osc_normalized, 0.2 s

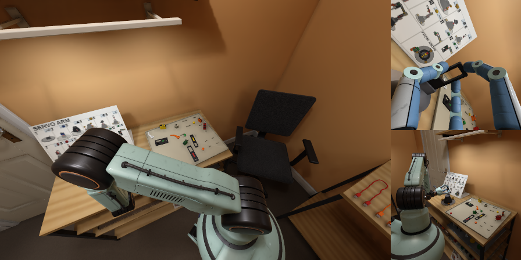R 554 148 967, 92 -40 -1, -33 -78 53, 31, tips 0 -23 147, 20 12 146, -21 12 147. Base. Head -48 48. Camera 23 151 1553, 45 -50 -74, -74 -67 0

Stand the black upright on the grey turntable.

[0.000, 0.001, -0.025, 0.000, 0.000, 0.000, 0.77, 0.000, 0.000, 0.000, 0.000, 0.000, 0.000, 0.000, 0.000, 0.000, 0.000, 0.000, 0.000, 0.000, 0.000]
